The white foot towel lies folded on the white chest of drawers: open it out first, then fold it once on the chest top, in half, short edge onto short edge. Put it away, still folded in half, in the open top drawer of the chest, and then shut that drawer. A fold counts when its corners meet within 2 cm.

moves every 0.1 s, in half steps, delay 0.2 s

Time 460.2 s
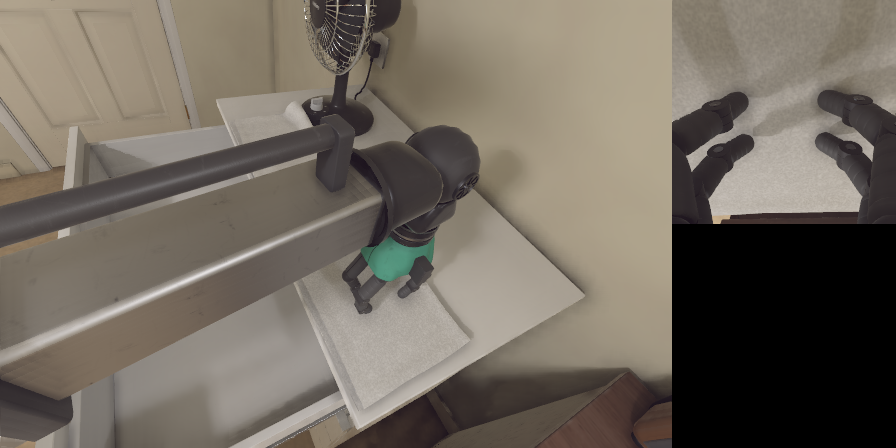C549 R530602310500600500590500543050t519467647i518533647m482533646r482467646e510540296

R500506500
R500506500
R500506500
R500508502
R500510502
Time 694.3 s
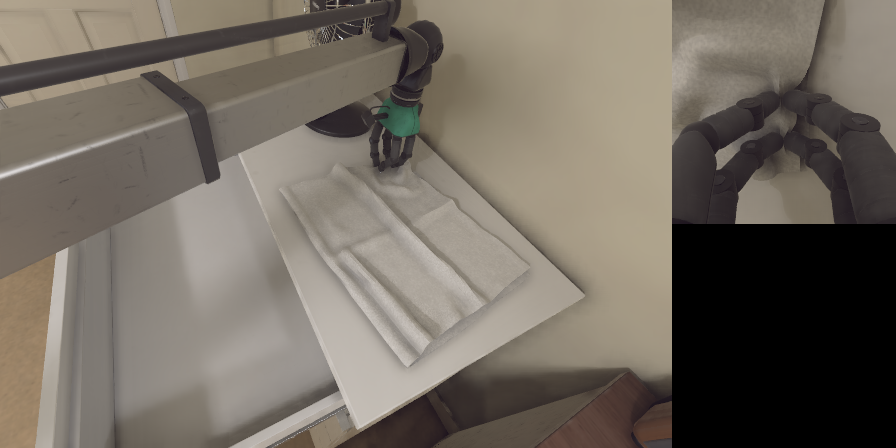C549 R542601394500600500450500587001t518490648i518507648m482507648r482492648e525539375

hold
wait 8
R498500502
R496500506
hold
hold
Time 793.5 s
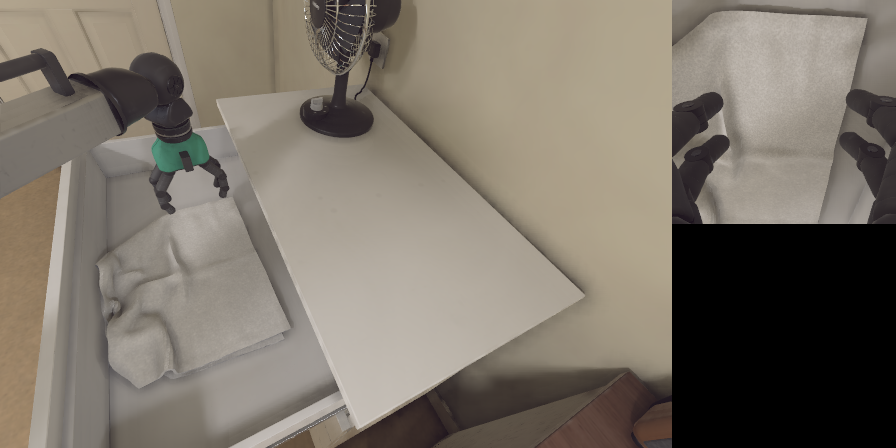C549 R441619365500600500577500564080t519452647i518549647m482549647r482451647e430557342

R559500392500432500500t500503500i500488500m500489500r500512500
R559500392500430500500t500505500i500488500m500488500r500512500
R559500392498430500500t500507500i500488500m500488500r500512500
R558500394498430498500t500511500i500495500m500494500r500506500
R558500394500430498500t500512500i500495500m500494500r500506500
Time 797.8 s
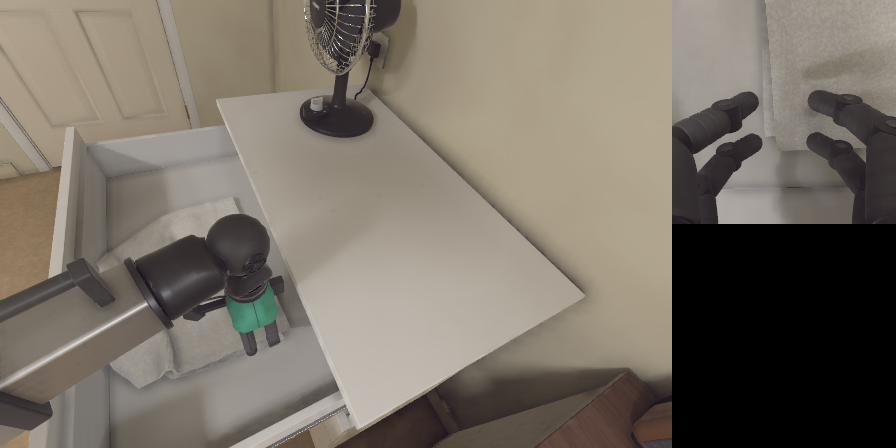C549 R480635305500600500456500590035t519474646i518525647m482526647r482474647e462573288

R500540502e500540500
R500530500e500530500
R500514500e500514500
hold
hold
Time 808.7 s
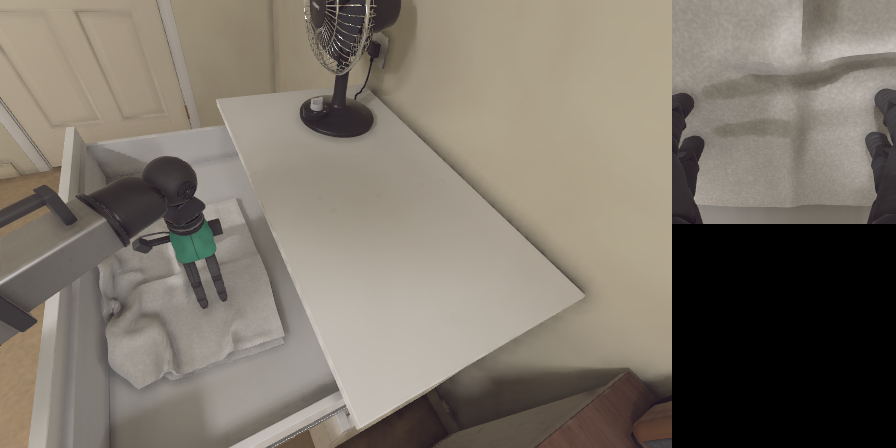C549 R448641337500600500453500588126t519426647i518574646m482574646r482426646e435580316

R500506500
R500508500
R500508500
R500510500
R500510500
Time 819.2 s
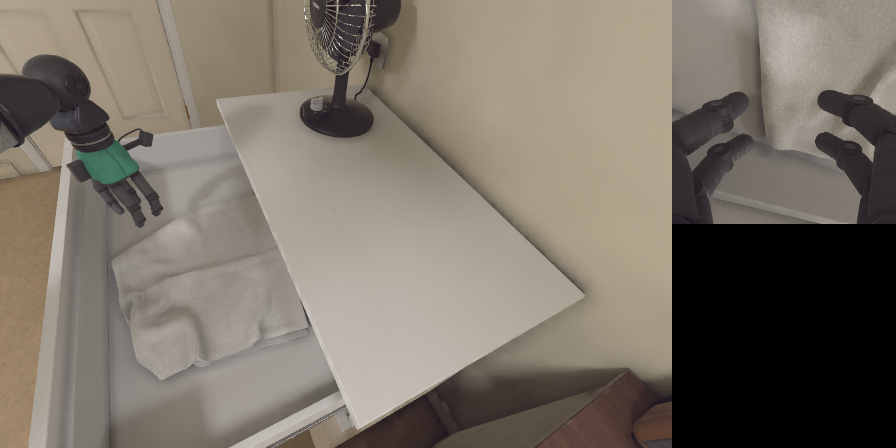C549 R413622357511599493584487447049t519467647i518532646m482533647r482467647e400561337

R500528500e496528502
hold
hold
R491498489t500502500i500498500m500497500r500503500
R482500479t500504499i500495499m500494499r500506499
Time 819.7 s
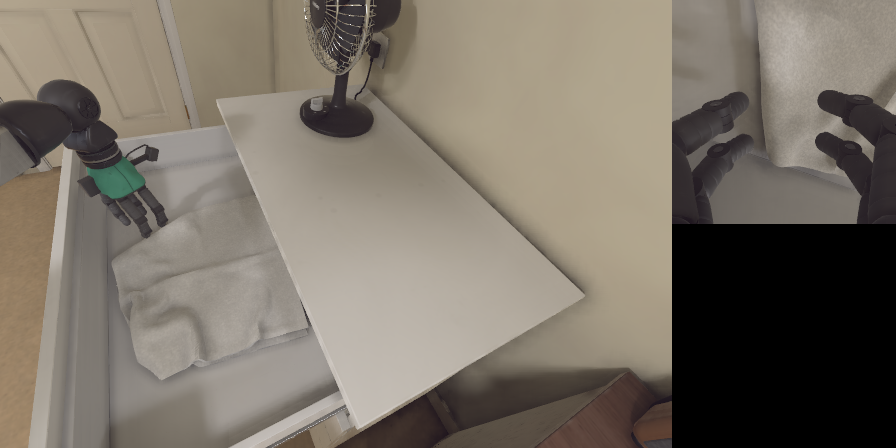C549 R413628356512599493584486447049t519467647i518532646m482533647r482467647e399567337

R487500483t500512497i500483496m500483496r500517496
R496500496t500504499i500495499m500494499r500506499
Rt500497501i500504501m500504501r500496501
Rt500494502
hold
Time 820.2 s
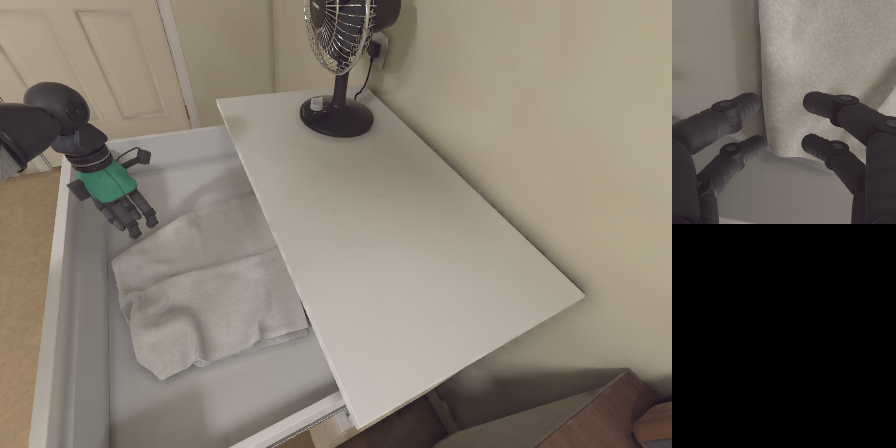C549 R411628354512599493584486447035t519473645i518525645m482524646r482476645e397567334

R500510500e500510500
R500526500e500526500
R500542500e500538500
R500550500e502544498
R500550500e502544500
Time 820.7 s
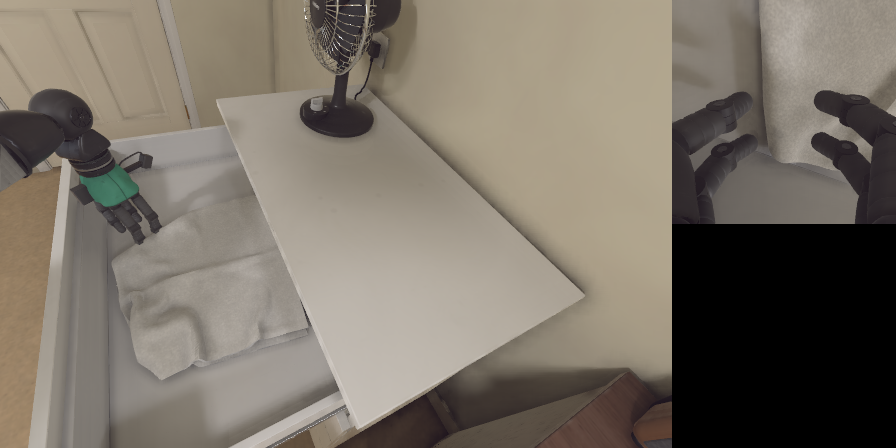C549 R411633354512599493584486447044t519470647i518530646m482530647r482470646e397572334

R500544500e500542500
R500530500e498530502
hold
hold
Rt500503500i500498500m500498500r500502500
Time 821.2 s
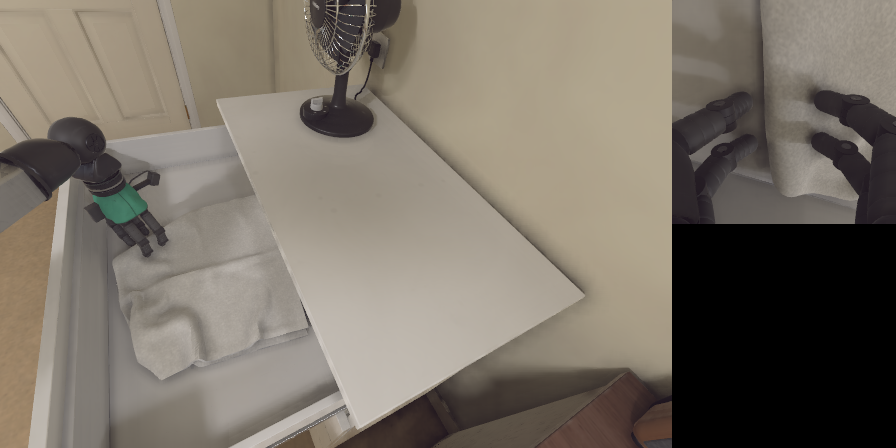C549 R411642354512599493584486447044t519470647i518530646m482530647r482470646e397581334

Rt500505500i500496500m500495500r500505500
Rt500505500
Rt500505500i500496500m500495500r500505500
Rt500505500i500496500m500495500r500505500
Rt500505500i500496500m500495500
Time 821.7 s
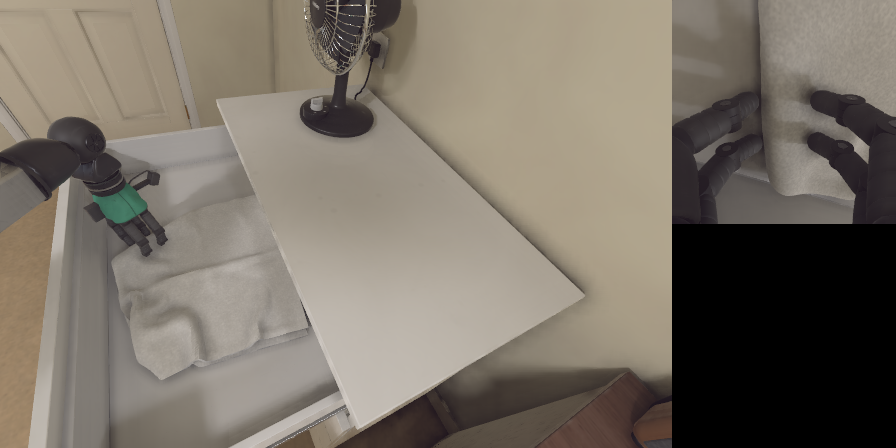C549 R411642354512599493584486447035t519476647i518526646m482525647r482475646e397581334

Rt500505500i500496500m500495500r500505500
Rt500505500i500496500m500495500r500504500
Rt500505500i500496500m500494500r500505500
Rt500505500i500496500m500494500r500505500
Rt500505500i500496500m500494499r500505500
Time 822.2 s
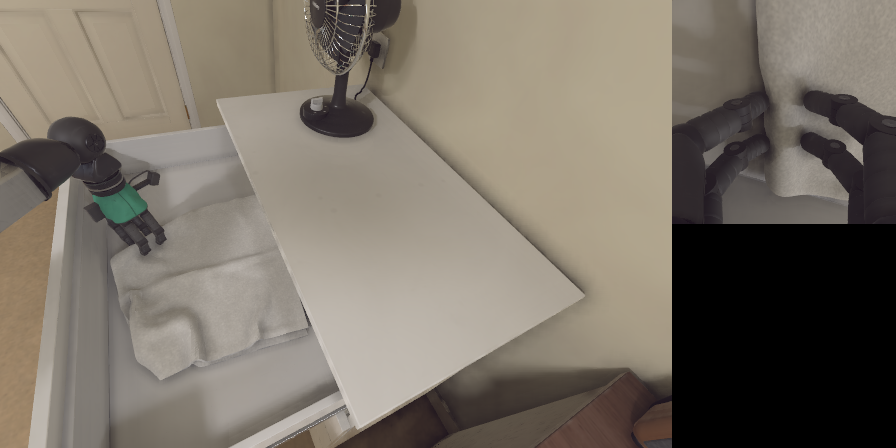C549 R411642354512599493584486447022t519484647i518521646m482519647r482481646e397581334

Rt500505500i500496500m500494499r500505500
Rt500505500i500496500m500494499r500505500
Rt500505500i500495500m500494500r500505500
Rt500506500i500495500m500494500r500505500
Rt500506500i500494500m500493500r500506500
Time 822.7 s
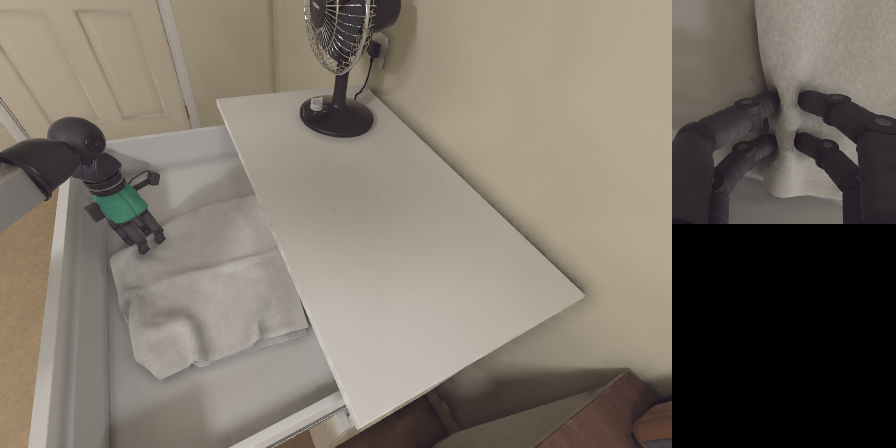C549 R411642354512599493584486447011t519490647i518518647m482515647r482487647e397581334

Rt500507499i500493499m500491498r500506499
Rt500508499i500492499m500496498r500507499
Rt500504499i500496499m500496498r500508499
Rt500506497i500492497m500491496r500507497
Rt500510495i500486495m500484495r500511495
Rt500513493i500481492m500479492r500516492
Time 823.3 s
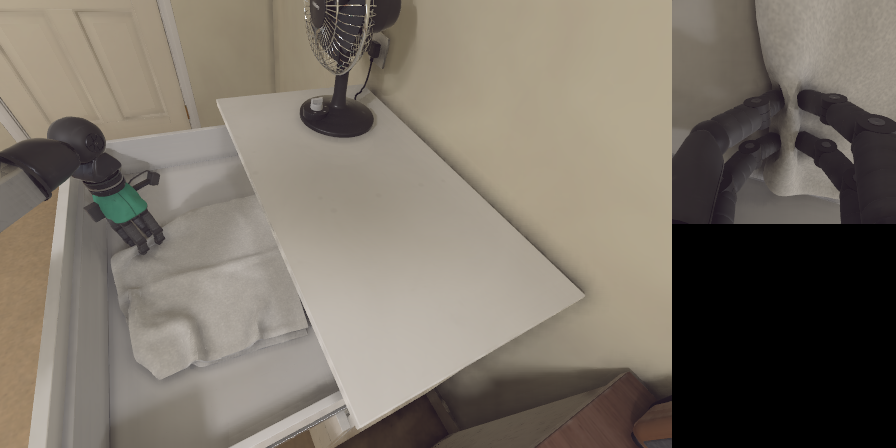C549 R411642354512599493584486447006t519495648i518516648m482513648r482491648e397581334

Rt500513493i500481492m500479491
Rt500513494
R500500500m500480492
R500490500e500490500
R500474500e500474500
R500458500e498462502
R500448500e498456502
R500444500e496456502
R500444500e498458502
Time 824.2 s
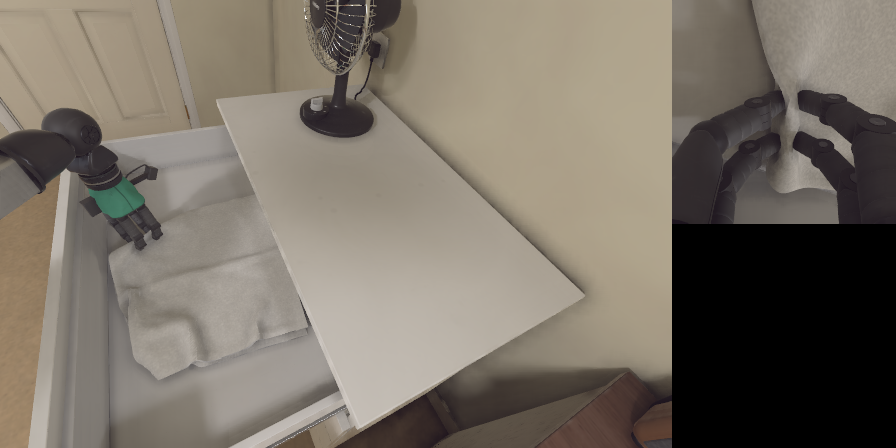C549 R411635354512599493584486447005t519495648i518516648m482512648r482491648e397573334

R500450500e500458500
R500464500e502464498
hold
hold
hold
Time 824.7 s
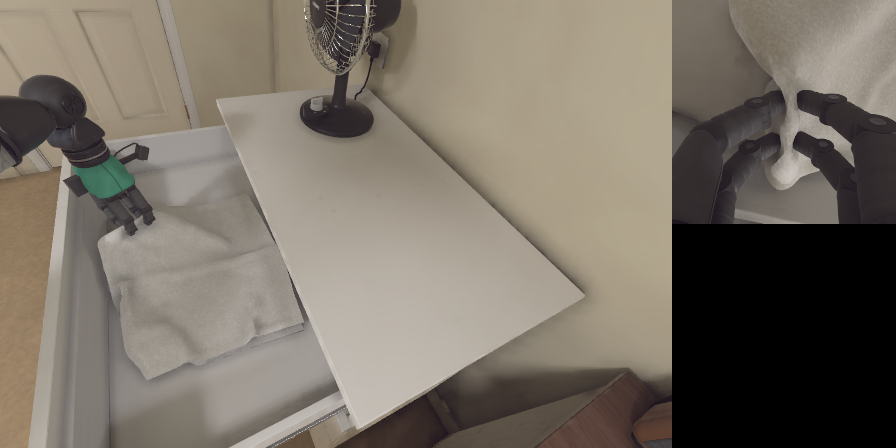C549 R411624354512599493584486447005t519495648i518516648m482512648r482491648e397563334

hold
hold
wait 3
R529500482
R559500464
R570500457
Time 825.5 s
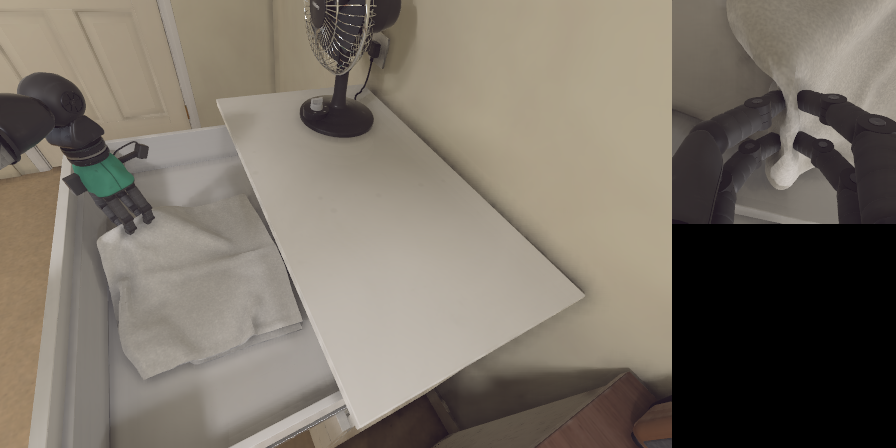C549 R413625352512599493584486447005t519495648i518516648m482512648r482491648e400564332

R563500461
R538500477
R511500493
R500500500
hold
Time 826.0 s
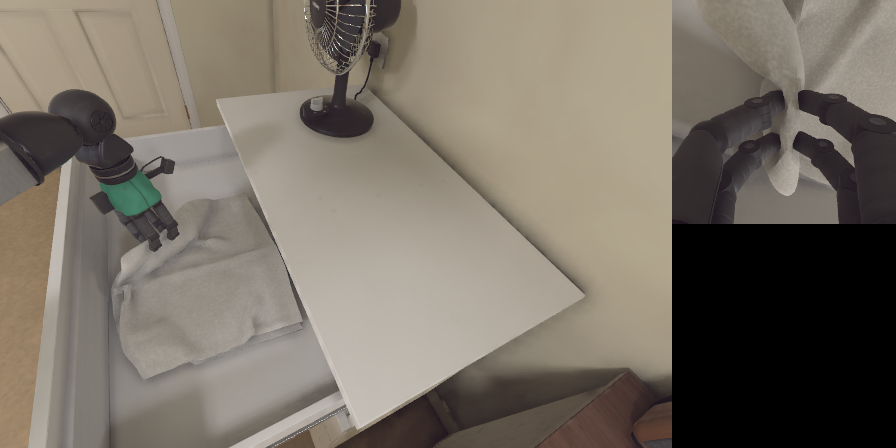C549 R426625344511599493584487447005t519495648i518516648m482512648r482491648e410564325

R500500500
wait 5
R500508500e498508502
R500524500e498524500
R500538500e500538500
R500546500e500542500
R500542500e500544500
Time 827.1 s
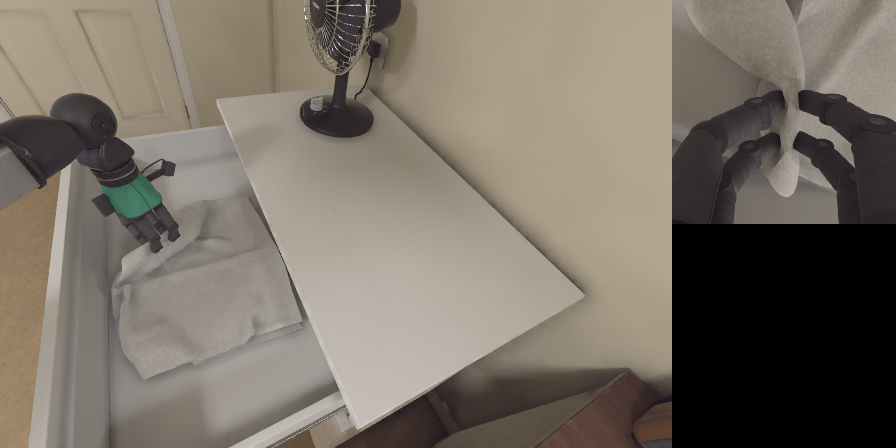C549 R426628344512599493584486447005t519495648i518516648m482512648r482491648e410568325

R500532500e500532502
R500514500
hold
hold
hold
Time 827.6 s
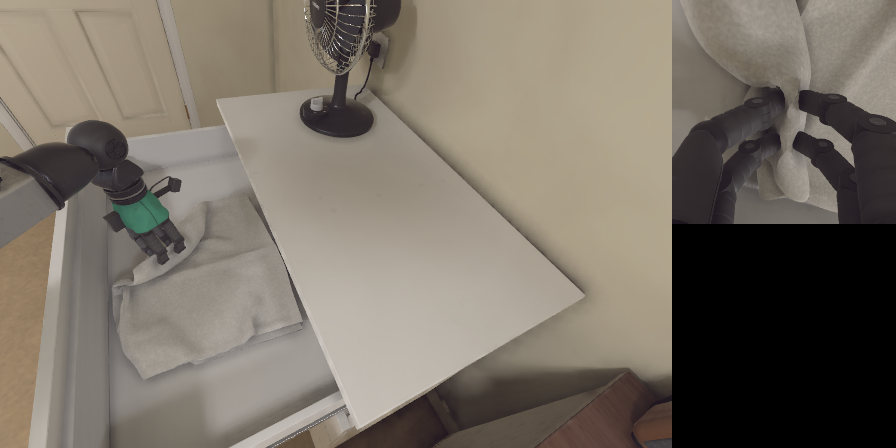C549 R426636344512599493584486447005t519495648i518516648m482512648r482491648e410575325

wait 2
R500494500
R500480500e500480502
R500464500e500466502
R500452500e498458502
R500446500e498456502
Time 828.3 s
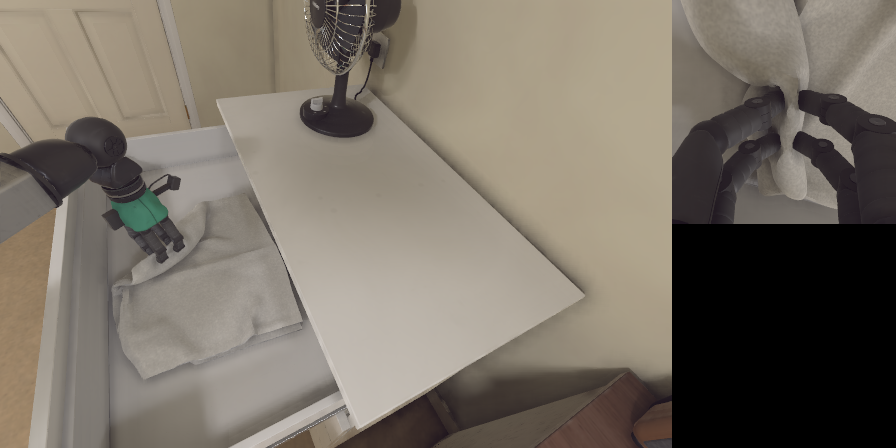C549 R426633344512599493584486447005t519495648i518516648m482512648r482491648e410571325

R500448500e498456502
R500454500e500458500
R500468500e502468500
hold
hold
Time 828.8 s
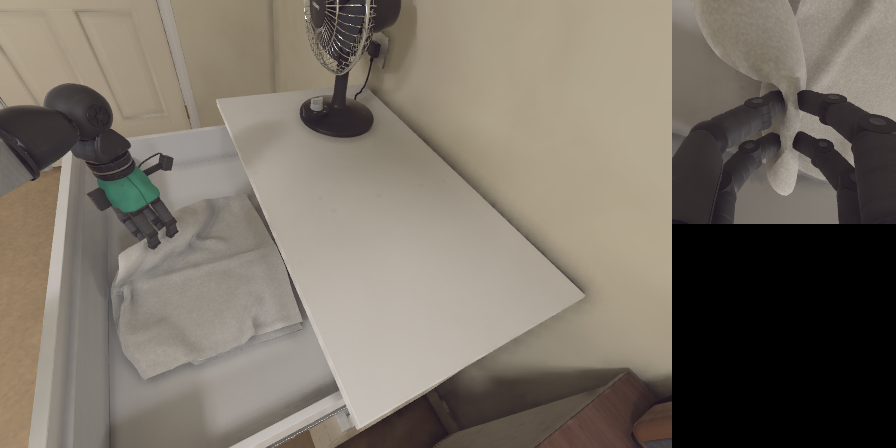C549 R426620344512599493584486447005t519495648i518516648m482512648r482491648e410559326

hold
hold
hold
R498502502504500504500
R494502504507500513500
R492502505511500519500r500517492
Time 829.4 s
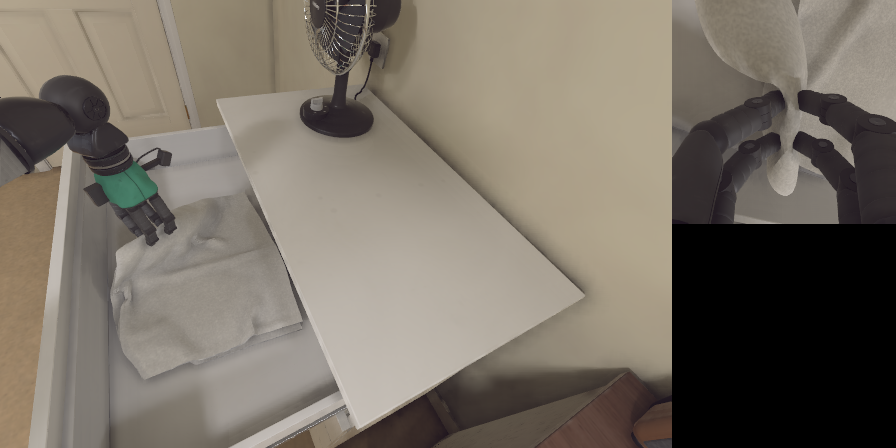C549 R426620344511599493584487447005t519495648i518516648m482512648r482491648e411559325

R489502507514500523500
R487498507516500525500i500482493
R487494509516500525500
R487492509516500525500
R487490507516500523500
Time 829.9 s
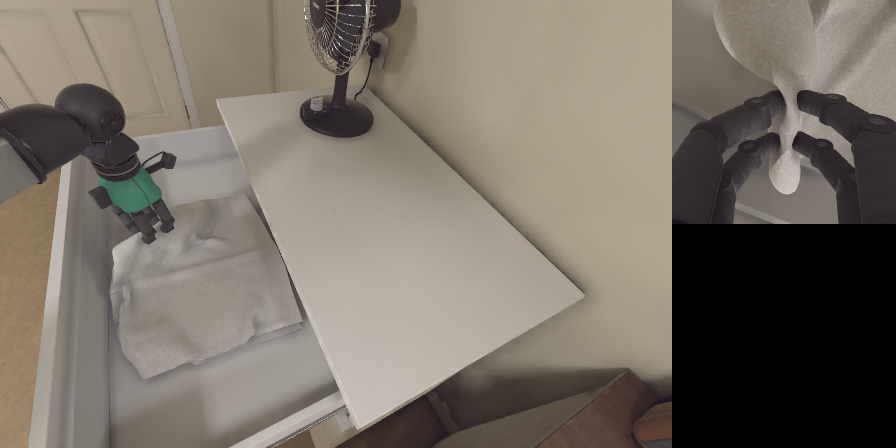C549 R422620347491600505584510447005t519495648i518516647m482512648r482490648e418559320

R492490505513500519500
R494490504509500515500
hold
R500498500
hold
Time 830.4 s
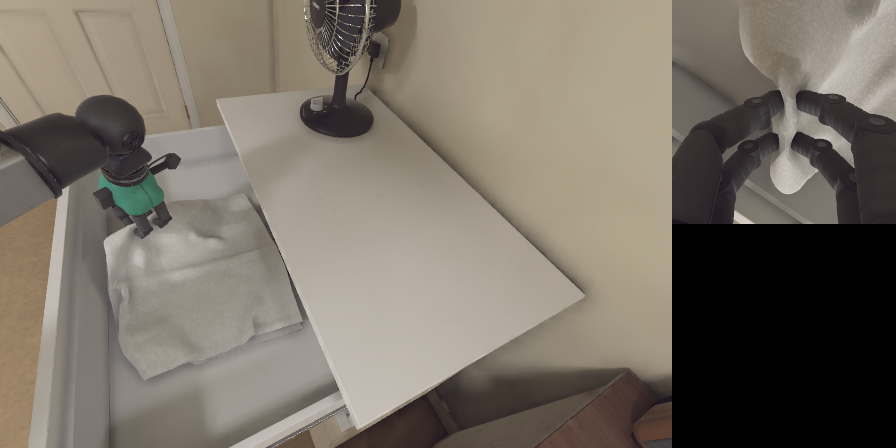C549 R419618349474595516581531449005t519495648i518515647m482511648r482490648e424559316

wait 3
R500502500
R500514500e500514498
R500530500e500530498
R500540500e500540498
R500538500e500538498
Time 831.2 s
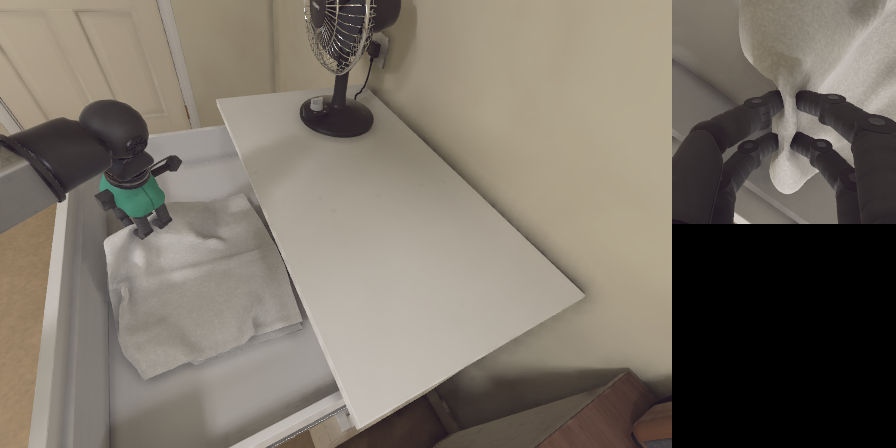C549 R419621349474595516581531449005t519495648i518515647m482511648r482490648e424562317

R500526500e500526498
hold
hold
hold
hold
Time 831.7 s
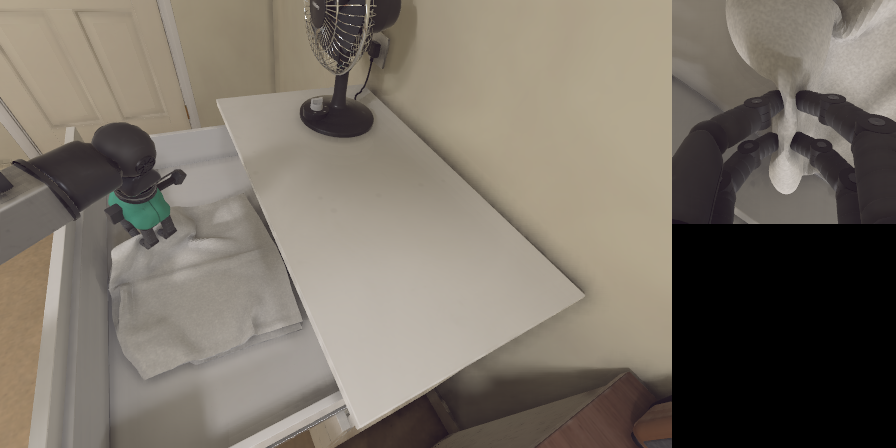C549 R419627349474595516581531449005t519495648i518515647m482511648r482490648e424568317

R523508486493500487500
R546514471484500475500
R553514466480500470500
R551508468482500471500
R532504480489500481500
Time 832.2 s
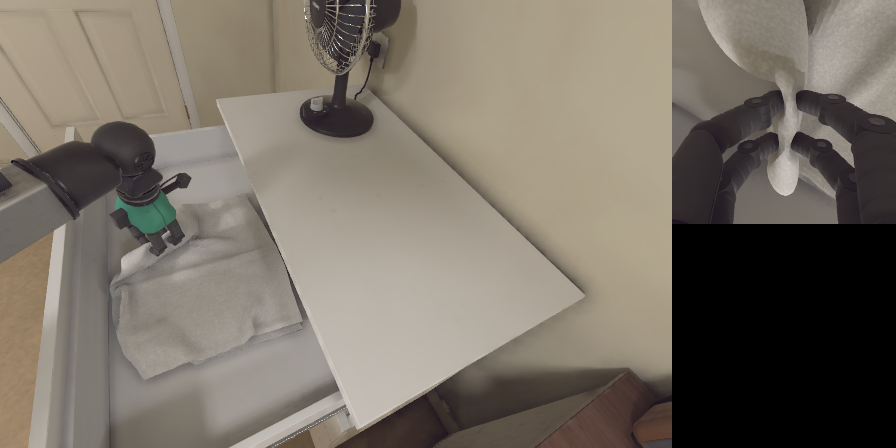C549 R428629343489599507584513447005t519495648i518515647m482511648r482490648e423568317

hold
R500500500
hold
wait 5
R500506500
R500518500e500518500
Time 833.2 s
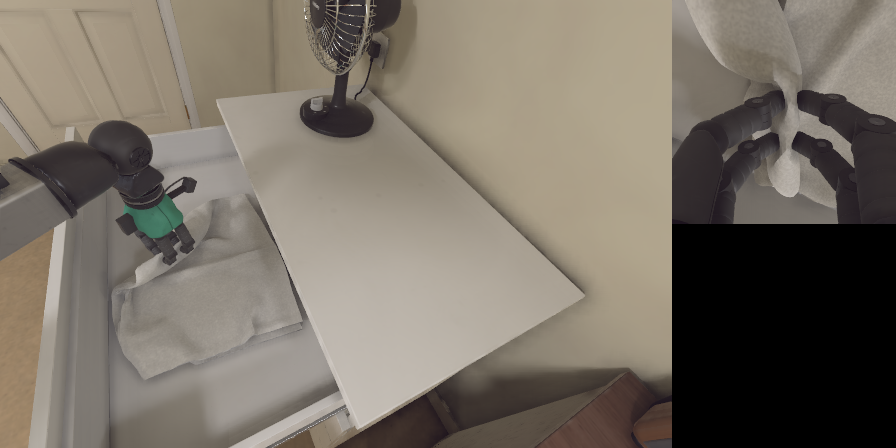C549 R432629341497600502585504447005t519495648i518516648m482511648r482490648e423568317

R500530500e500530500
R500534500e500534500
R500524500e500524500
hold
hold
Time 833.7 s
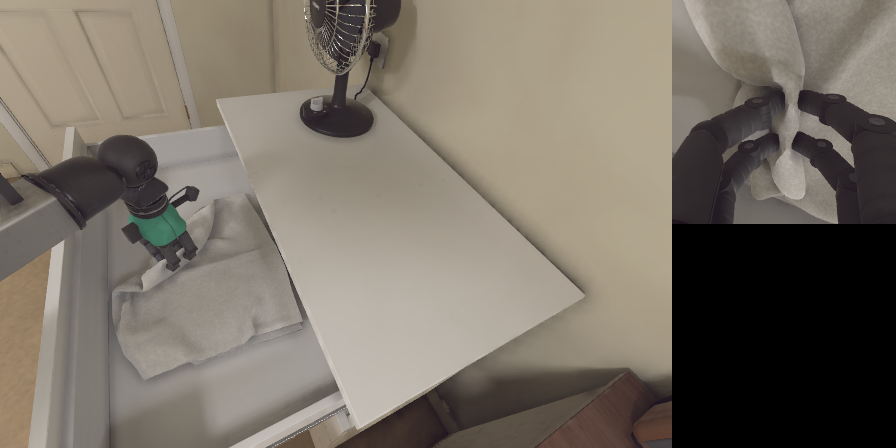C549 R432636341497600502585504447005t519495648i518516648m482511648r482490648e423575317

hold
hold
R487500507498500498500
R473500516
R460500527496500496500
R454500530496500494500
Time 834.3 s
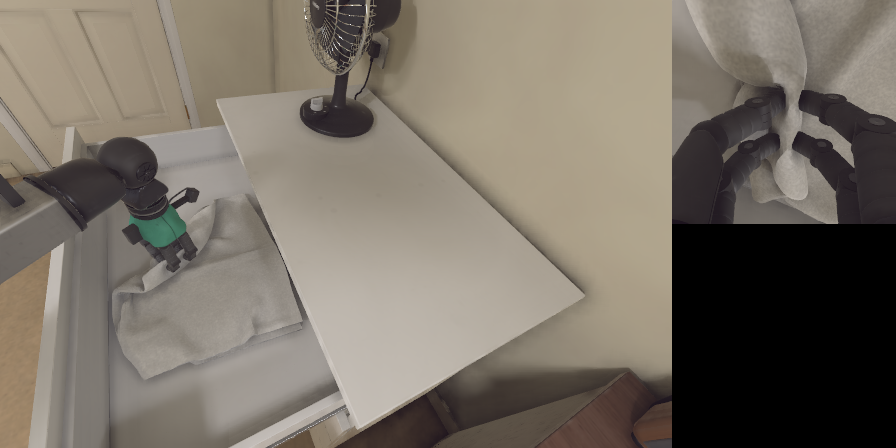C549 R430636342498600501585503447005t519495648i518516648m482511648r482490648e420575319

R447500534496500494500
R447500534498500496500
R447500534498500496500
R449498532496500496500
R460500527496500496500
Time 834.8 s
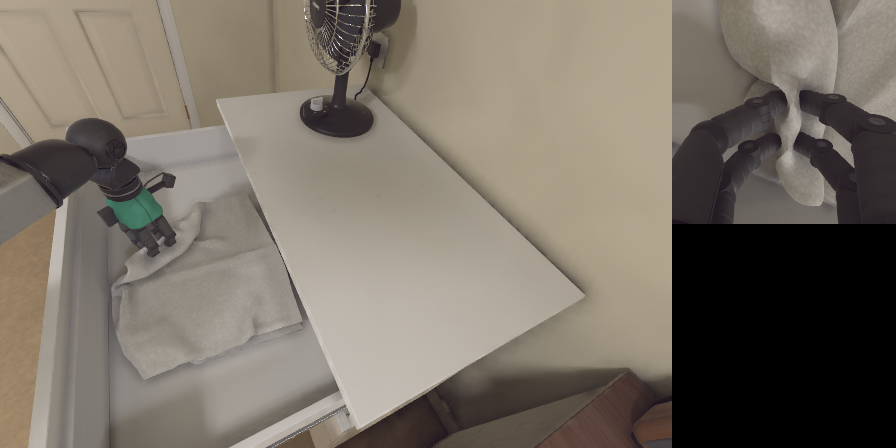C549 R417636350503600499585497447004t519496648i518516648m482511648r482490648e405575329

R475500518
R487500507
hold
hold
R500500500
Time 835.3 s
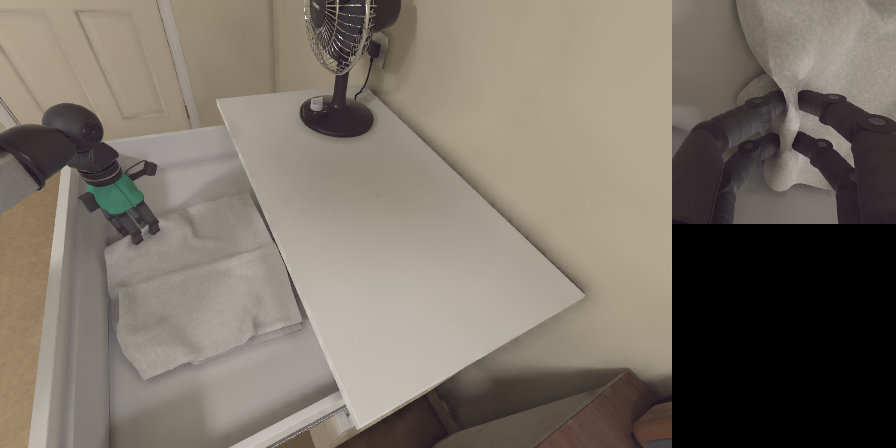C549 R409636355505600497584494447004t519496648i518516648m482512648r482490648e399574333

hold
R500508500e498508500
R500518500e498518500
R500522500e498522500
R500514500e498514500
hold
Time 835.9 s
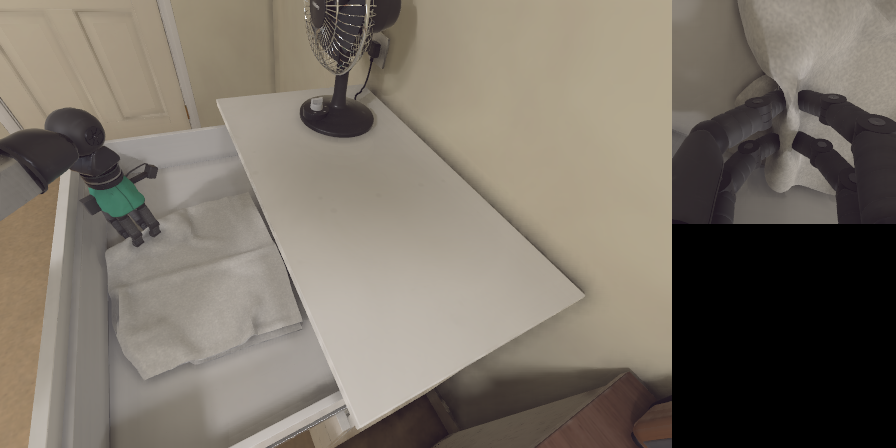C549 R409639355505600497585494447004t519496648i518516648m482512648r482490648e399578333

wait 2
Rt500512494m500482492r500517492
Rt500503496i500489495m500490494r500508495
Rt500487499i500503498m500506497r500492498
Rt500478499i500513499m500517498r500481499
Rt500477500i500516500m500519500r500480500
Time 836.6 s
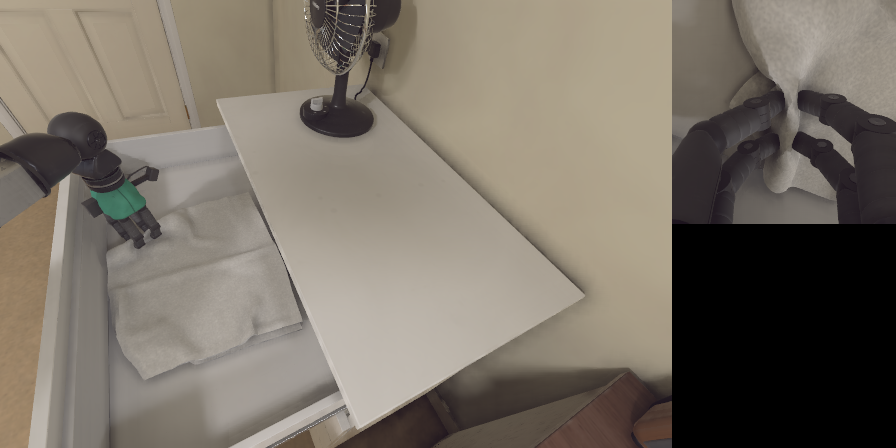C549 R409639355505600497585494447008t519491647i518515647m482513647r482488647e399578333

Rr500485500
Rt500494500i500505500m500506500r500494500
Rt500499500m500501500r500499500
Rt500501500
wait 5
R500498500
R500490500e500490500
R500476500e500476500
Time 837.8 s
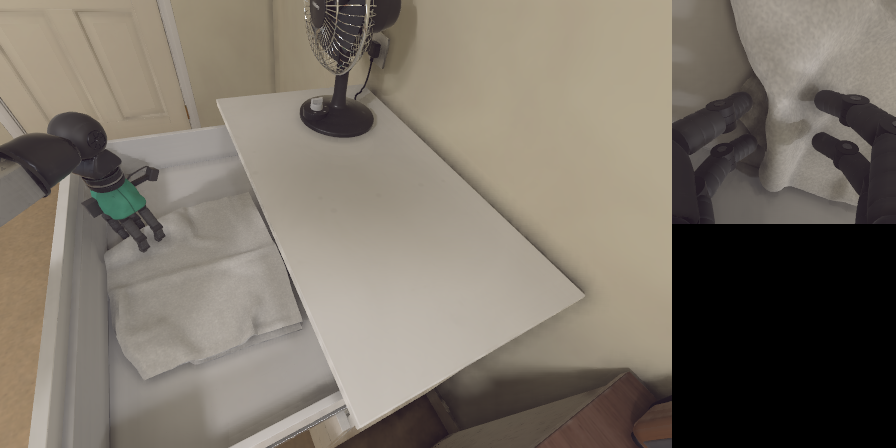C549 R409639355505600497585494447044t519470647i518530647m482530647r482470646e399578333

R500464500e498464500
R500456500e498460502
R500448500e498458502
R500442500e498456502
R500444500e498458502
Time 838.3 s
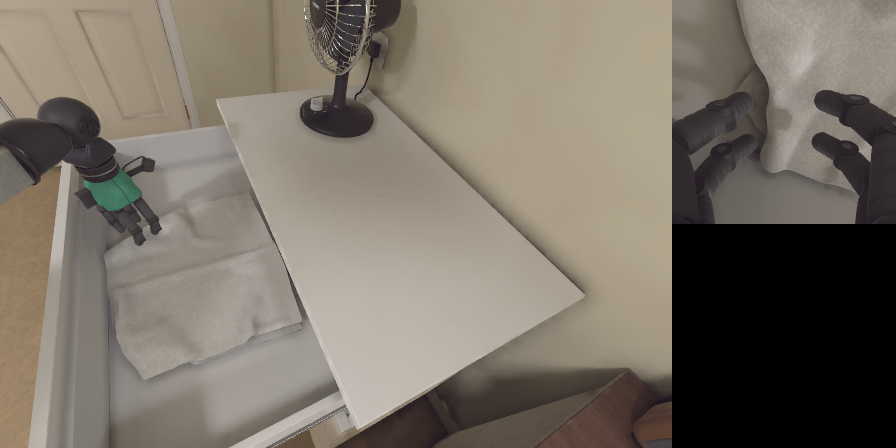C549 R409631355505600497585494447044t519470647i518530647m482530647r482470646e399568333

R500444500e498458500
R500444500e500458500
R500442500e498458500
R500444500e500458500
R500444500e500458500
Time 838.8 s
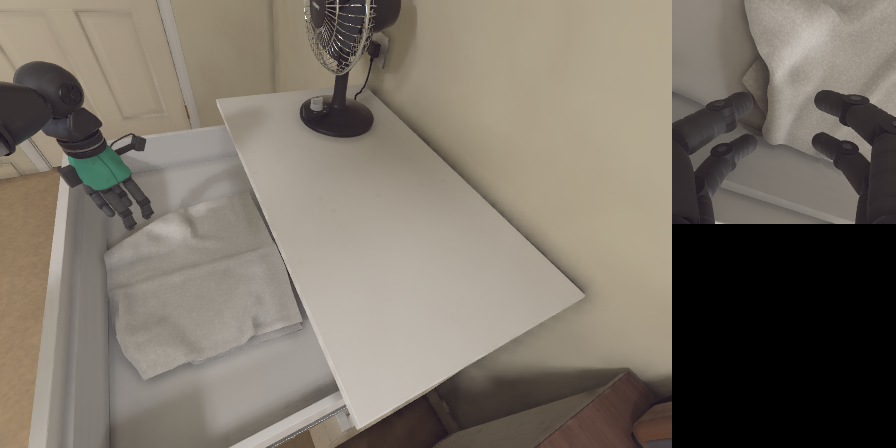C549 R409618355506600497585494447044t519470647i518530647m482530647r482470646e399556333

R500442500e500458500
R500444500e498458500
R500444500e498458500
R500444500e500458500
R500448500e500458500
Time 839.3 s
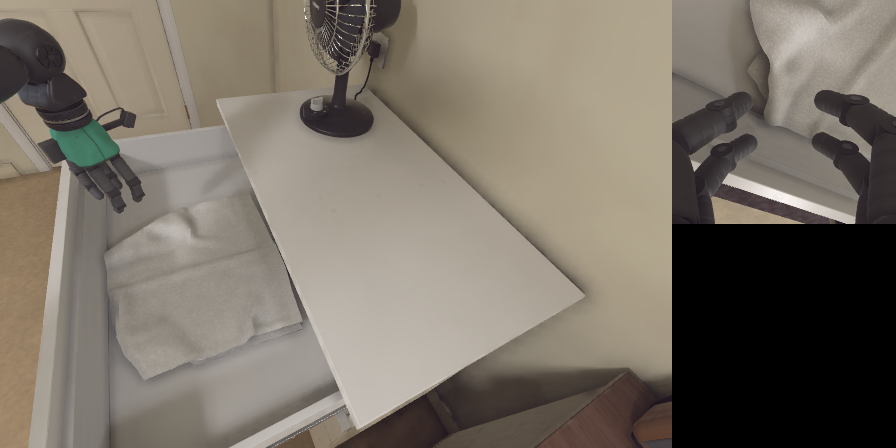C549 R409606355506600497585494447044t519470647i518530647m482530647r482470646e399543333

R500454500e500458500
R500466500e500466500
R500484500e500484500
hold
hold
